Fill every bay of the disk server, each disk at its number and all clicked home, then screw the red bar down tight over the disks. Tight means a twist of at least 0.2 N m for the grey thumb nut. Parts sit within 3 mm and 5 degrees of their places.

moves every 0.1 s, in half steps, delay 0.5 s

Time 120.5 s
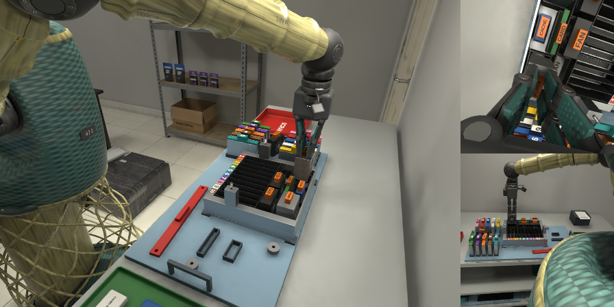C531 R547588403499600500410499543012e452494339

R500508502
R500508502
R500510502
R500512502
R500518502
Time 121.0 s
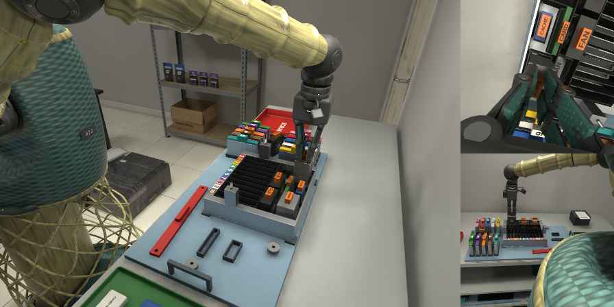C531 R547591404499600500410499543012e453495339

R499514502e502510491
R499510502501500498500
R500510500
R500512502
R500514502
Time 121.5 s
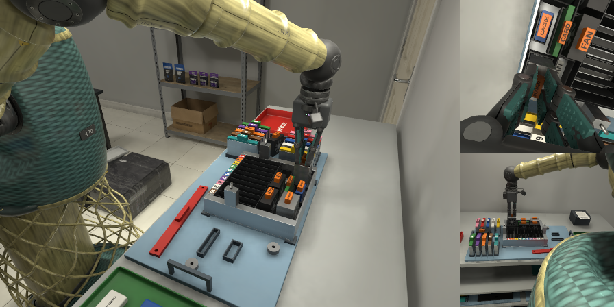C531 R547593403499600499410500543012e454496339

R500516502
R500520502
R499520502
R499518502
R499518502
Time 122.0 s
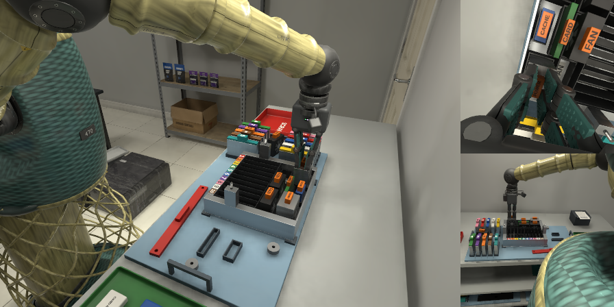C531 R547596404500600499410500543012e454497338

R499522504
hold
hold
hold
R499506504
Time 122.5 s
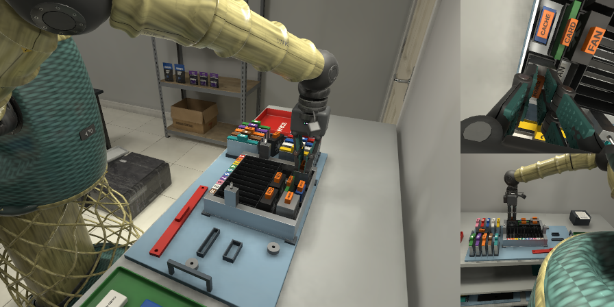C531 R547598403501600500410501543012e455498338

R499494504
R497492505
hold
hold
R499492504
hold
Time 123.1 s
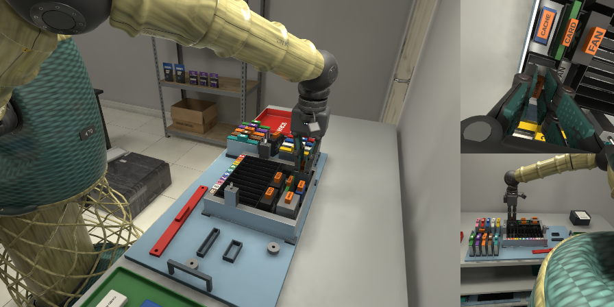C531 R547598403500600500410501543012e455498338

hold
R499496502502500500514
R499498502502500500510
hold
hold
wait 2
